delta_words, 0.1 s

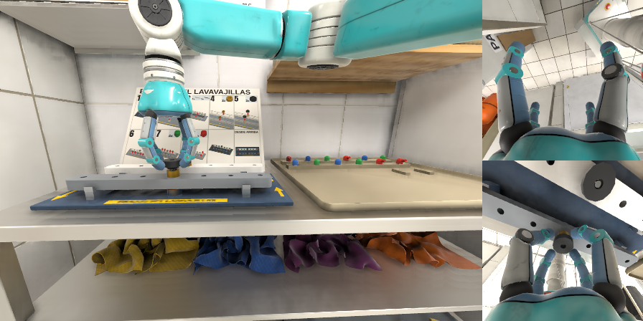R -126 57 285, -1 100 0, 95 1 -31, 38, tips 0 -26 123, 26 0 123, 0 25 123, -26 0 123. L -404 5 -105, 0 100 0, 83 0 56, 126, tips 0 73 123, 73 0 123, 0 -73 123, -73 0 123. Base. Head -34 12. Camera 132, 0 20 98, 100 0 0

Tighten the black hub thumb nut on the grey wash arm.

R right 0 close 8t500504500i495500500m500495500r505500500 L right 0 B500500500
